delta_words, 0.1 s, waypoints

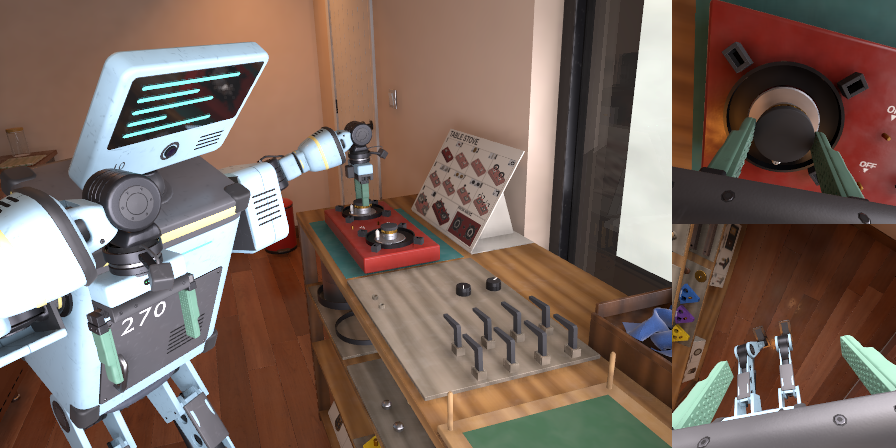R -269 370 600, 0 100 0, -60 0 -80, 110. L 45 484 1576, 0 100 0, 25 0 -97, 56. Base. Camera 1479, -3 33 94, 100 8 0

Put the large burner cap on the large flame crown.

R up 1 away 1 L up 1 open 13 B500500501
